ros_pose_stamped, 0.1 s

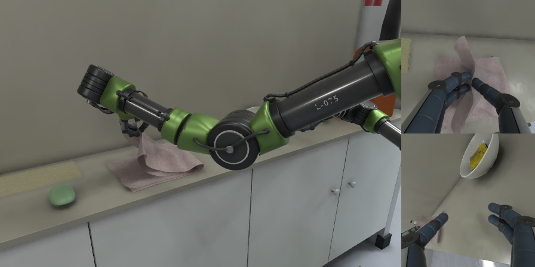R 637 -112 86, 74 52 -42, 0 -63 -77, 70, tips 0 -44 145, 12 43 147, -12 43 147. L 714 486 137, 57 -23 -79, -18 -97 15, 0, tips 0 13 145, 12 -3 147, -12 -2 146. Camera -109 766 436, 80 -49 -35, -53 -85 -1
right_pose: {position: {x: 0.6374, y: -0.1116, z: 0.0855}, orientation: {x: -0.825, y: 0.175, z: -0.367, w: 0.391}}
right_gripper: {position: 0.0699}
right_thumb: {thumb_x: 0.0000, thumb_y: -0.0440, thumb_z: 0.1451}
right_index: {index_x: 0.0115, index_y: 0.0430, index_z: 0.1467}
right_middle: {middle_x: -0.0115, middle_y: 0.0430, middle_z: 0.1467}
left_pose: {position: {x: 0.7144, y: 0.4862, z: 0.1368}, orientation: {x: 0.945, y: -0.063, z: 0.306, w: 0.100}}
left_gripper: {position: 0.0000}
left_thumb: {thumb_x: 0.0000, thumb_y: 0.0134, thumb_z: 0.1453}
left_index: {index_x: 0.0115, index_y: -0.0026, index_z: 0.1472}
left_middle: {middle_x: -0.0115, middle_y: -0.0024, middle_z: 0.1457}

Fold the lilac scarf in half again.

right_pose: {position: {x: 0.6376, y: -0.1116, z: 0.0855}, orientation: {x: -0.825, y: 0.175, z: -0.367, w: 0.392}}
right_gripper: {position: 0.0698}
right_thumb: {thumb_x: 0.0000, thumb_y: -0.0438, thumb_z: 0.1451}
right_index: {index_x: 0.0115, index_y: 0.0435, index_z: 0.1467}
right_middle: {middle_x: -0.0115, middle_y: 0.0428, middle_z: 0.1468}
left_pose: {position: {x: 0.7135, y: 0.4974, z: 0.1179}, orientation: {x: 0.967, y: -0.018, z: 0.237, w: 0.092}}
left_thumb: {thumb_x: 0.0000, thumb_y: 0.0054, thumb_z: 0.1422}
left_index: {index_x: 0.0115, index_y: 0.0050, index_z: 0.1440}
left_middle: {middle_x: -0.0115, middle_y: 0.0014, middle_z: 0.1440}
